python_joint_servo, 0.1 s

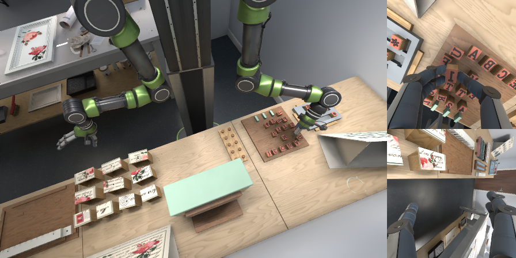R joints 70 -15 125 0 -100 0, 218 -595 1082, 26 -72 -65, 22 -61 76, 126, tips 0 -75 146, 12 74 147, -12 74 147. L joints 64 -2 92 34 -105 70, 274 507 929, -5 5 -100, 63 -77 -7, 17, tips 0 17 145, 12 -17 147, -12 -17 147. Torso joints 828. Base. Camera 611 -22 1799, -46 -2 -89, 15 98 -10
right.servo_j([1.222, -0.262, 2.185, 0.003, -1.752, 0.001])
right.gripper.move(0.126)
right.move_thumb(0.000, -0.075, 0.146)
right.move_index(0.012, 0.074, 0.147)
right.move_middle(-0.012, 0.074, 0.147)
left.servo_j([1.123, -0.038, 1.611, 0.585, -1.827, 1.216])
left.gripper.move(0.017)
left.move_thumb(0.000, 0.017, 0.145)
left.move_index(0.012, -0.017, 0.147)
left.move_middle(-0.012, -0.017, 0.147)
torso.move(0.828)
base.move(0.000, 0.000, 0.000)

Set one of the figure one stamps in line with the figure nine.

left.servo_j([1.221, 0.028, 1.556, 0.436, -1.906, 0.987])
left.gripper.move(0.003)
left.move_thumb(0.000, 0.008, 0.142)
left.move_index(0.012, -0.010, 0.145)
left.move_middle(-0.012, -0.010, 0.144)
